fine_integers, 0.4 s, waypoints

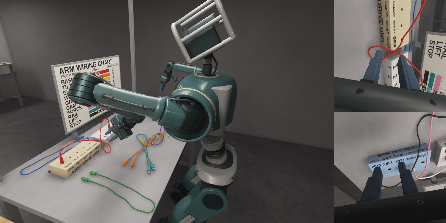R 446 -581 193, 34 0 -94, 0 100 0, 30. L 450 110 131, 74 3 -67, 65 -26 71, 28. Base. Camera -63 753 598, 30 -87 -39, -94 -33 3
44580,-58122,19268,19,27894,48,2986,45030,10979,13125,19764,15416,9083,2833,0,0,0

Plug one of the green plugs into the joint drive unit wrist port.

44597,-58086,19315,2,27896,13,2986,43394,17493,12058,25248,9934,10502,2833,3,-8,-1
